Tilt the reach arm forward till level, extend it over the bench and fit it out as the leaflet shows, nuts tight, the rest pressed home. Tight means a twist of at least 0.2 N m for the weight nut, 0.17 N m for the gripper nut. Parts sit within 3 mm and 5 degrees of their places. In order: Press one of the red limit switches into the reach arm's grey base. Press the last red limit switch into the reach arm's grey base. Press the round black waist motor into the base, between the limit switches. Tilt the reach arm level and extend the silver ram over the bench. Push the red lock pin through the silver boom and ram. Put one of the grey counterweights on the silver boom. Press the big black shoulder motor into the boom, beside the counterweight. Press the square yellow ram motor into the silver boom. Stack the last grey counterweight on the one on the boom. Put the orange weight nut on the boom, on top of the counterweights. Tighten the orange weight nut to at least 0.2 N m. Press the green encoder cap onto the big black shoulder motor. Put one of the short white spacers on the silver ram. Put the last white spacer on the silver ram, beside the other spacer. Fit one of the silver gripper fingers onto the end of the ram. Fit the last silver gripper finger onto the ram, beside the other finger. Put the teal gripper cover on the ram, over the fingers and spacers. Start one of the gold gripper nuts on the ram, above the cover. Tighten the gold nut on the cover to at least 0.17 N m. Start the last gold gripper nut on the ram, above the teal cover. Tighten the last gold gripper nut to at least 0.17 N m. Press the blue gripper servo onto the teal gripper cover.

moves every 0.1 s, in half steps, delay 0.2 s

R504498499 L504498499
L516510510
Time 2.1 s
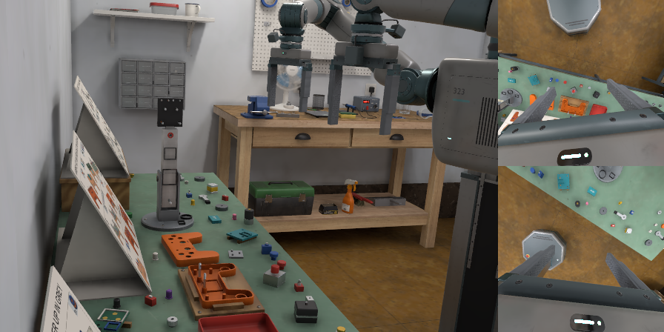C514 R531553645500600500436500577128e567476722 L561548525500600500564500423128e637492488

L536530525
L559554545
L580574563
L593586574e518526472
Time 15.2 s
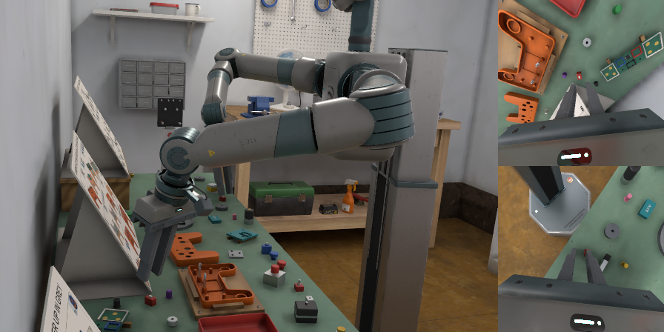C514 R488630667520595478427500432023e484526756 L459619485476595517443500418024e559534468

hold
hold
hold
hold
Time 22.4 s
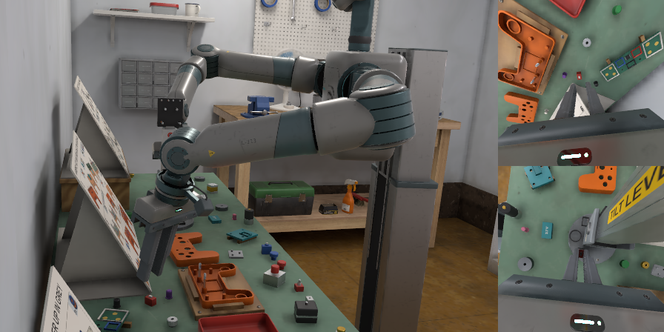C514 R455624617509596472405500470012e465524712 L459619485476595517443500418024e559533468

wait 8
R501496503
hold
hold
R503502503500502500500
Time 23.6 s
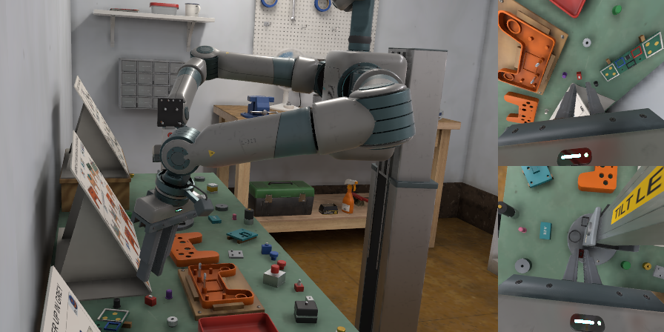C514 R455625616508596472405500470012e465525711 L459619485476595517443500418024e559533468

R503504503
R503508503
R501506503
R501508503498500499500
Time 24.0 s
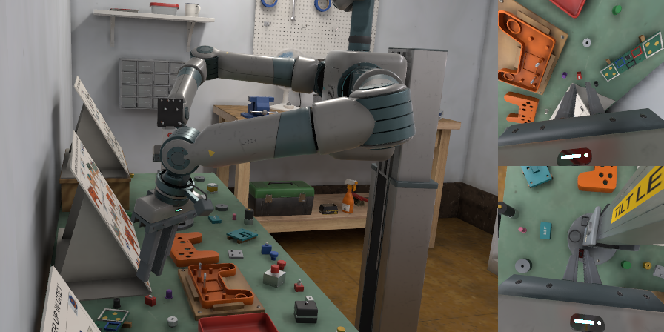C514 R455625616508596472404500471012e465525711 L459619485476595517443500418024e559533468

R502508501
R502508501
R502506501500500500500
hold
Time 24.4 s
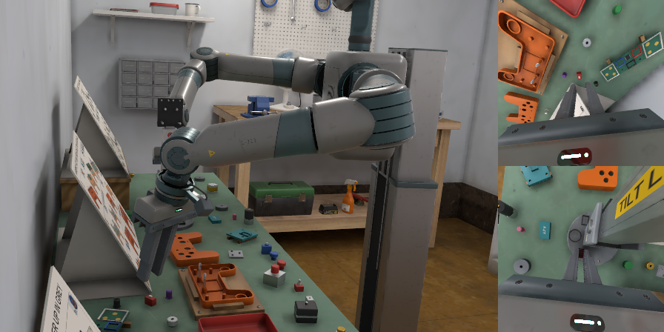C514 R455627617509596472404500471012e465526711 L459619485476595517443500418024e559533468

hold
hold
hold
R502512501
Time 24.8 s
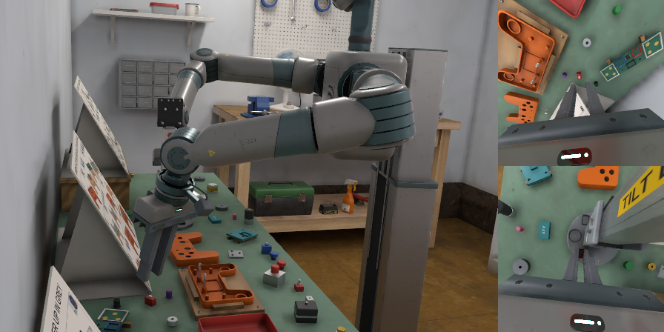C514 R455628616509596472404500471012e465527711 L459619485476595517443500418024e559533468

R502520501
R502522501
hold
R502520501
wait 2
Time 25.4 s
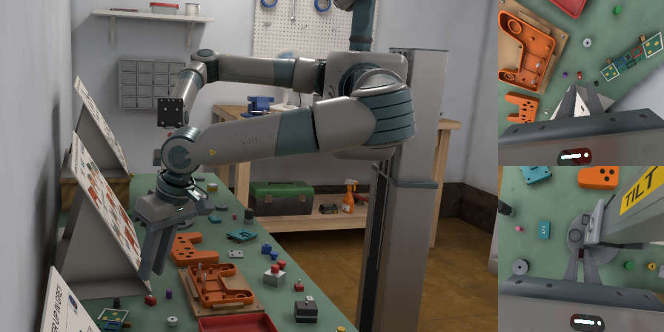C514 R455628617509595472404500471012e465528711 L460619485475595517443500418024e558533468

hold
R502506501
R502494501
R502492501
R502490501
hold
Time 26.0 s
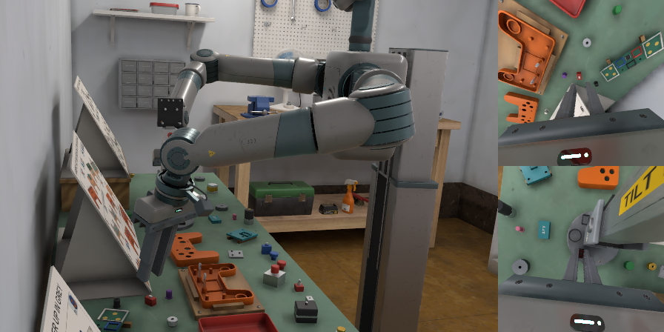C514 R455628617509596472404501471012e465528711 L459619485476595517443500418024e558533468

hold
hold
hold
R502490501498500499510
R502490501498500499506
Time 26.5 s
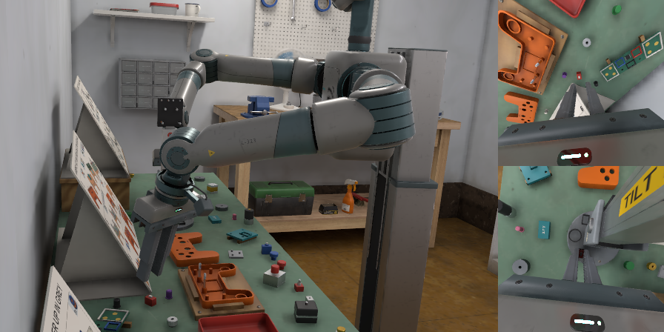C514 R455628617509596472404500471012e465527711 L459619485476595517443500418024e559533468

R502496505500500500500
hold
R501502503
Re499498496
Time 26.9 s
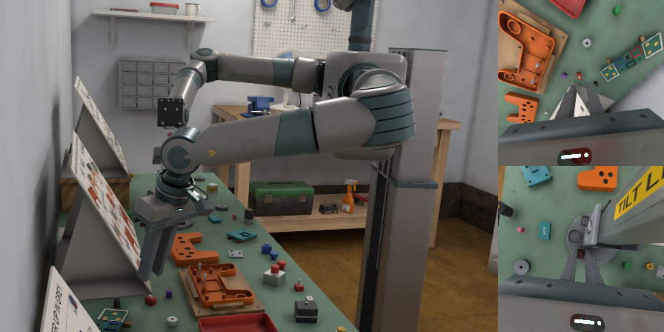C514 R455627616509595472404500471018e465527712 L459619485476595517443500418024e559533468

hold
hold
hold
L505512504
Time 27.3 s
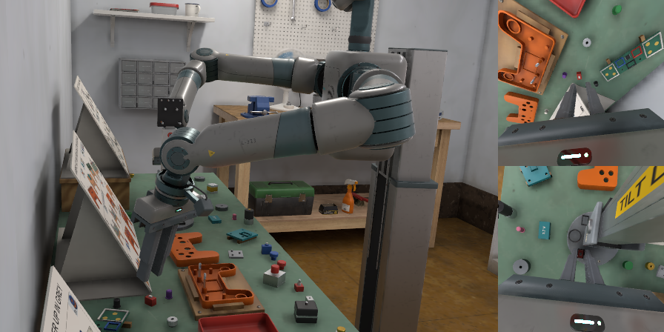C514 R455627616509596472404500471018e465527711 L459619485476595517443500418024e559533468

L505530504500502500500
L507548504
L505556504
L506550502
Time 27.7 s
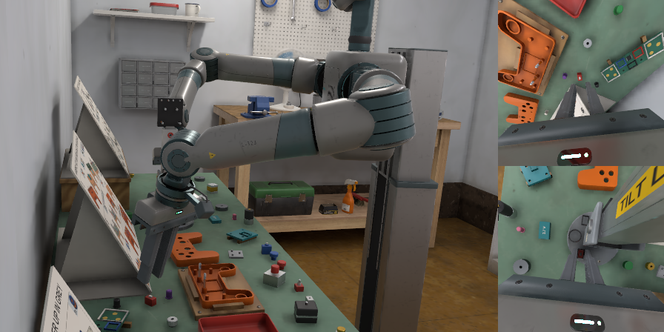C514 R455627616509596472404500471018e465526711 L460621485476595517442500418024e558534468

L504538501
L501520503
L501508503
hold
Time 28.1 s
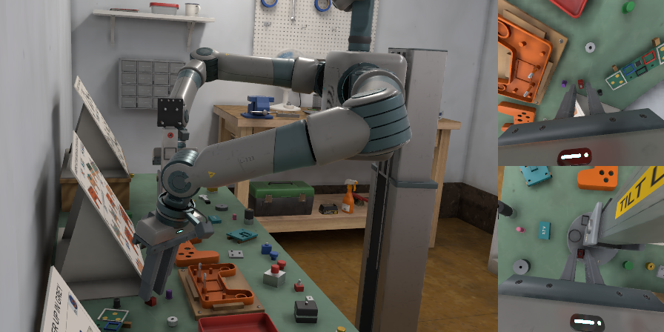C514 R455627616509596472404500471018e465526711 L460630485476595518442500419024e557536469

hold
L501498503498500499476
hold
hold
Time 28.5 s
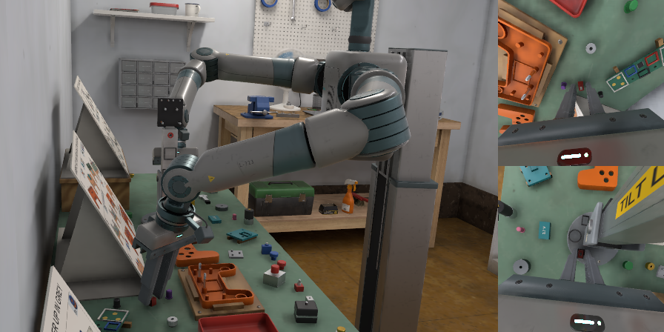C514 R455627616509596472404500471018e465526711 L460631485476595518442500419024e556536469

hold
hold
hold
R501472511 L501466503500502500500
R499444523 L502432507500506500500
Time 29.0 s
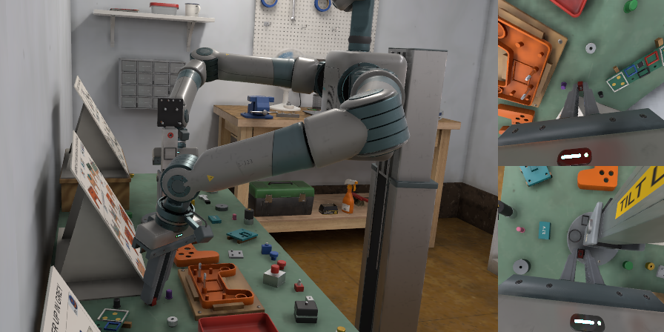C514 R455627616509596472404500471018e465526711 L460631485476596517442500419012e556536469

R505424554504500501500e515446549 L504396527500512500500
R518426589509500503500e522436565 L505384554500518500500
R532442617513500505500e530436580 L504400592500522500500
R543462633514500503500e537446591 L504430624500524500500
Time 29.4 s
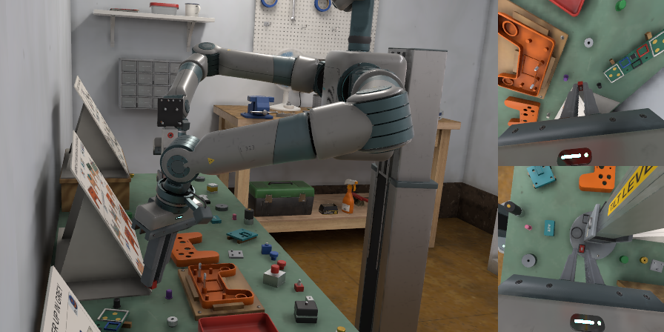C514 R455619621508596473404500471018e466522715 L460620487477596518439500421012e558534468

R551476642514500503500 L503462647501524498500e456484510
R554484645516500503500 L502484655501524498500e444488515
R557486644516500503500 L503494659503522499500e432490519
R557488644516500503500 L505498660502522501500e427496522
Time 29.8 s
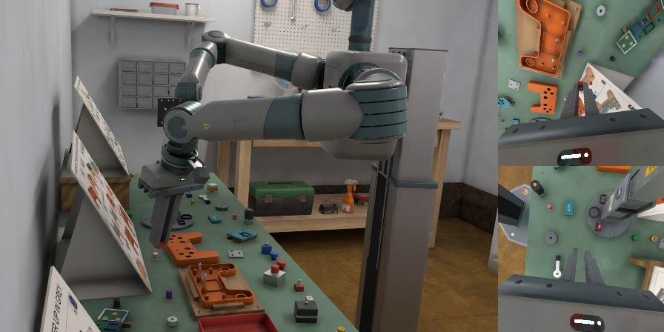C514 R461612643506598480404500471018e472511731 L460609507479596520429499430012e556531469

R557486644516500503500 L505496660502522501500e416494530
R557486644516500503500e573504609 L505496660500524500500e407494532
R557488644516500503500e580522614 L505498660500524500500e401494542
R553490641516500503500 L504498662500524500500e392494552
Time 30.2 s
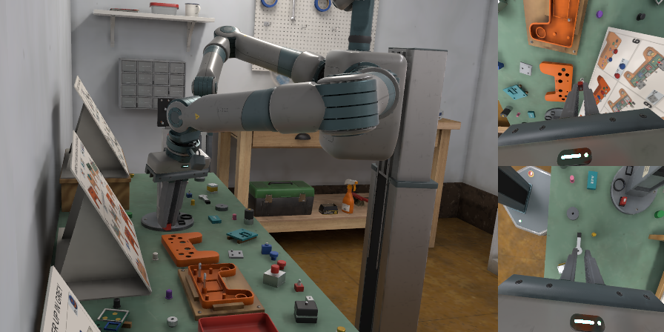C514 R472610670502599489404499471018e485506753 L460609537483596523419500441012e541529474

R550498627514500503500e578526592 L504498662500524500500e391494560
R542506605512500502500e570540579 L505498660502524501500e388496568
R532518574510500501500e547546554 L505504658502522501500e388500576
R519522544 L505510654502522501500e389506585
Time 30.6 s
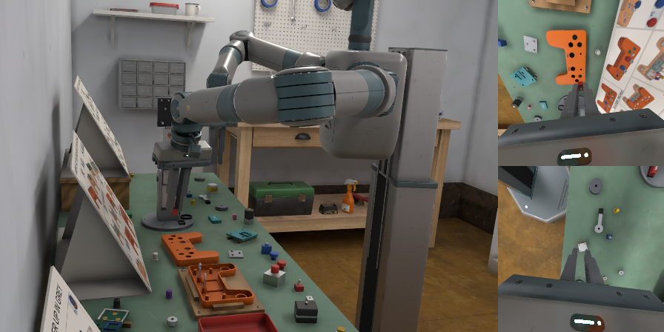C514 R479609689500600496404499471018e496509767 L461609561486596525413499452012e527528480

R510516520 L503530640502522501500e397516585
L502550617500520500500
L501566585502518501500
L500568555502514501500
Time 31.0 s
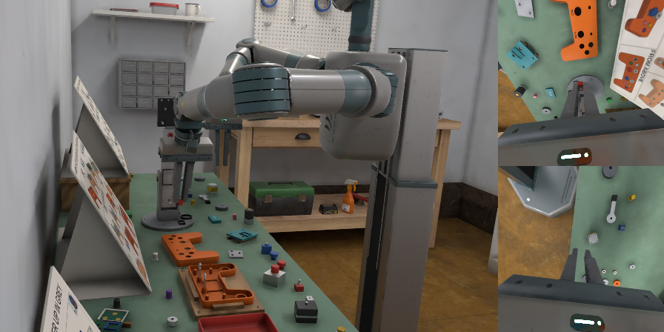C514 R482612697500600499404500471018e503515775 L461612586489596526407500463012e509529493

R503498499 L500560530
L501544515500504500500
L502524507
hold
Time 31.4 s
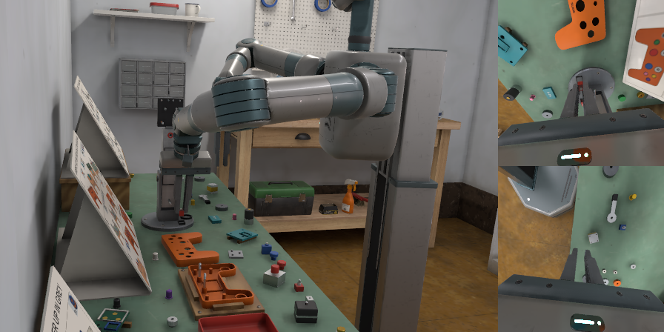C514 R482612697500600499404500471018e503515775 L460623596492596528404500470012e500535502

L502502501
hold
hold
hold
L501498498
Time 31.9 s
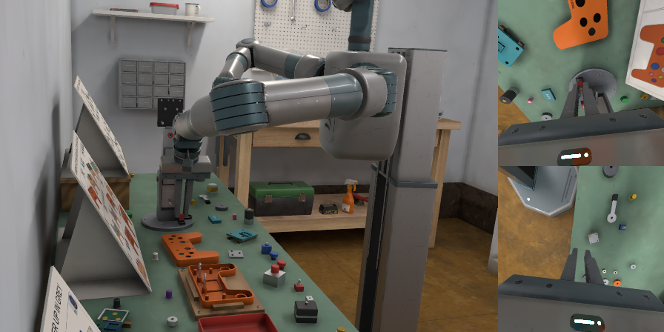C514 R482612697500600499404500471018e503515775 L461625597492596527404500471012e499537503

R501500496 L501498496
hold
L501500496
hold
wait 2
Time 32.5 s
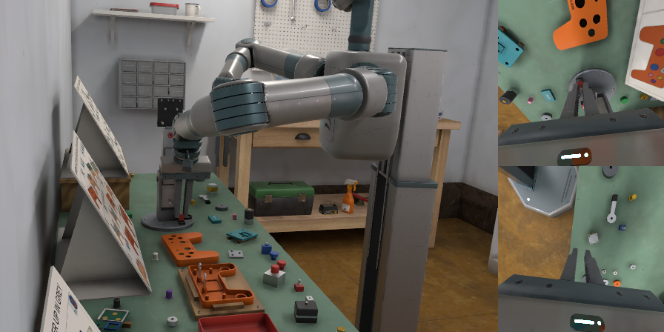C514 R482612697500600499404500471018e502515774 L460626596492596527404500471012e499537503

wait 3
L504500499502502501500
L506502500
L507504498
L504506499
L503508499
